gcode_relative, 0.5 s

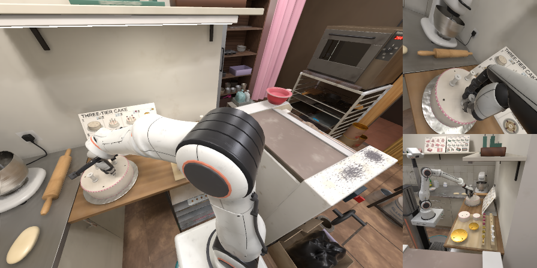R 517 410 1040, 4 3 -100, 82 57 5, 5, tips 21 51 176, 34 76 179, 9 78 178, -14 61 81, -31 59 73. Base. Camera 20 129 1599, 70 -26 -66, -35 -94 0

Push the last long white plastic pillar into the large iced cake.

G91 G1 X0.7 Y0.8 Z-5.8 A0.0 B0.0 C0.0 S0.0
M100 (thumb) -0.2 -3.0 0.4
M100 (index) 0.5 1.7 0.7
M100 (middle) 0.0 2.2 1.0
